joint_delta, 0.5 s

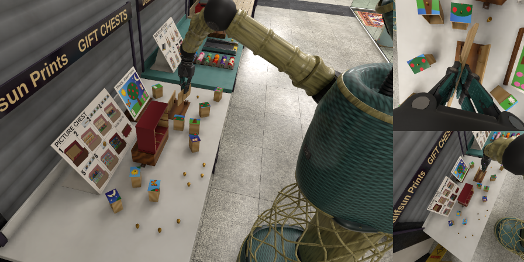R joints 120 7 -49 95 60 -56 31, 651 -642 165, 5 13 -99, 93 -37 0, 4. Torso joints 711. Base. Camera 621 647 987, -3 -75 -66, -100 0 5

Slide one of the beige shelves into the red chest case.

R544528504526541435574496 T499 B500500500
